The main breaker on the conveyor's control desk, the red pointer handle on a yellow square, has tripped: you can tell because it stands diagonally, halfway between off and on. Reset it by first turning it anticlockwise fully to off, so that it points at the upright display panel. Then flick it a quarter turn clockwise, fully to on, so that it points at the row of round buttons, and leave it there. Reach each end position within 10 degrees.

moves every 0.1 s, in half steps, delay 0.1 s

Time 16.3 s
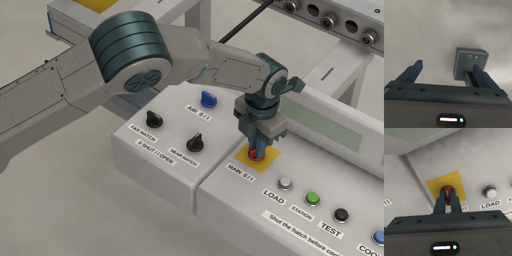C546 R529756476500600500549500413010e473647428 L321733580500600500579500439110e261619545

R498496501500624500500
R496496501500624500500
R498496501500616500500
R498496500500602500500
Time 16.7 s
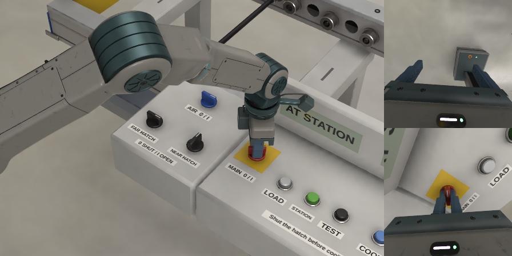C546 R529756476500600500486500401010e473647428 L321733580500600500579500439110e261619545

R498496500500584500500
R498496500500568500500
R498496500500552500500
R498496500500538500500
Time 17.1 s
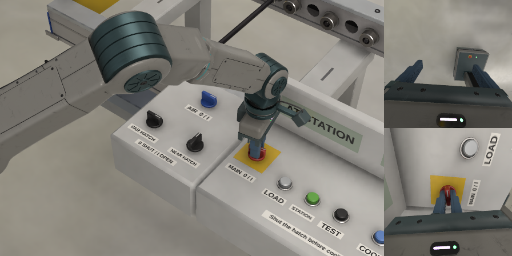C546 R529756476500600500447500415010e473647428 L321733580500600500579500439110e261619545

hold
hold
R498496500500504500500
hold
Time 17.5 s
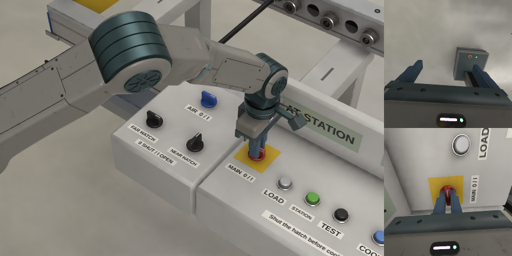C546 R529756476500600500439500421010e473647428 L321733580500600500579500439110e261619544

hold
hold
R498496500500500500530
hold
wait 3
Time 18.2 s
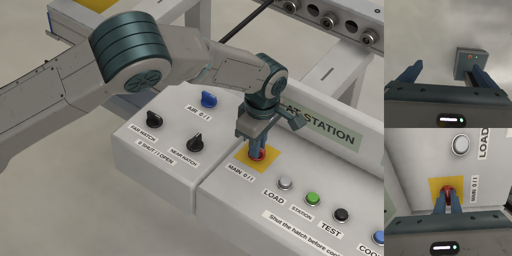C546 R529756476500600500439500421025e473647428 L321733580500600500579500439110e261619544

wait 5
R497498497
hold
hold
hold
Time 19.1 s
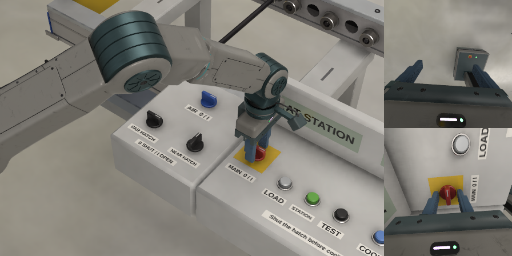C546 R529756475500600500439500421040e473647428 L321733580500600500579500439110e261619544

R499492498
R499486498500500500506
R499474498
R497462497500500498512
R495450497
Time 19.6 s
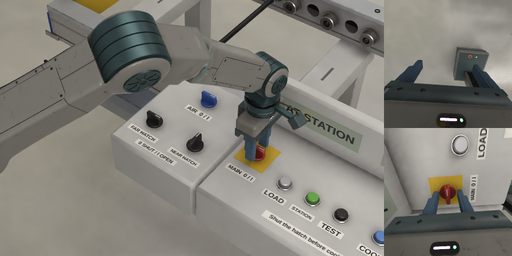C546 R529754475500600500439500421042e473645427 L321733580500600500579500439110e261619544

R493440494500500500506
R490430491
R486426490500500500505
R481424487
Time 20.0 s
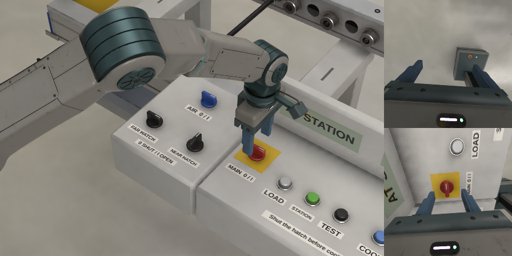C546 R528745475500600500439500421063e470640422 L321733580500600500579500439110e261619544

R477424484500500500506
R474428479
R473432477500500500506
R471440476
